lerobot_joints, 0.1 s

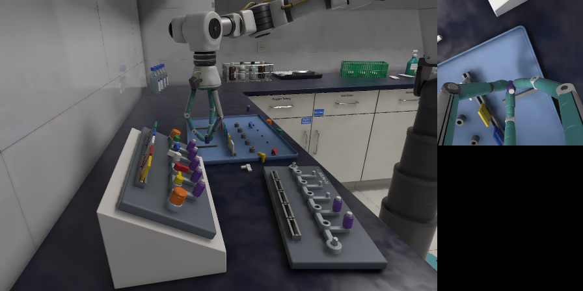R joints 59 59 -63 80 -106 87 -80, 551 -381 53, 1 0 -100, 13 -99 0, 8, tips 0 -9 198, 10 6 199, -9 5 198. Torso joints 441. Base. Camera 946 233 326, -53 -75 -38, -81 58 -2
{"j1.pos": 58.8, "j2.pos": 58.9, "j3.pos": -62.7, "j4.pos": 80.1, "j5.pos": -106.0, "j6.pos": 86.5, "j7.pos": -79.6, "grip.pos": 4, "thumb_x.pos": 0.0, "thumb_y.pos": -8.9, "thumb_z.pos": 197.7, "index_x.pos": 10.1, "index_y.pos": 5.7, "index_z.pos": 198.8, "middle_x.pos": -8.9, "middle_y.pos": 5.4, "middle_z.pos": 198.3, "t1.pos": 440.7, "forward.pos": 0.0, "left.pos": 0.0, "turn_left.pos": 0.0}

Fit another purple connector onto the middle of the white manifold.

{"j1.pos": 59.1, "j2.pos": 58.9, "j3.pos": -62.6, "j4.pos": 80.1, "j5.pos": -105.9, "j6.pos": 87.0, "j7.pos": -79.6, "grip.pos": 7, "thumb_x.pos": 0.0, "thumb_y.pos": 7.0, "thumb_z.pos": 191.3, "index_x.pos": -13.5, "index_y.pos": -7.8, "index_z.pos": 187.3, "middle_x.pos": 13.1, "middle_y.pos": -7.7, "middle_z.pos": 188.3, "t1.pos": 440.7, "forward.pos": 0.0, "left.pos": 0.2, "turn_left.pos": 0.0}
